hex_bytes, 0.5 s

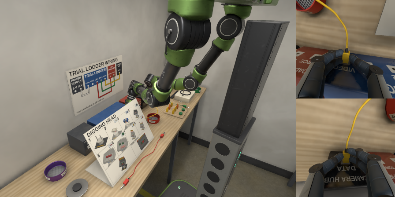R 24 704 1266, -15 99 -4, -34 -9 -94, 9, tips 0 -13 143, 12 13 146, -12 14 146. L -107 704 1050, -1 98 18, -52 15 -84, 12, tips 0 15 144, 12 -14 147, -12 -13 146. Base. Camera 766, 2 47 88, 100 -4 0

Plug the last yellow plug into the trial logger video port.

800800800800800800C1580077481F80087C81880087D817800800800800800800C0C800870811800784805800767802800800800
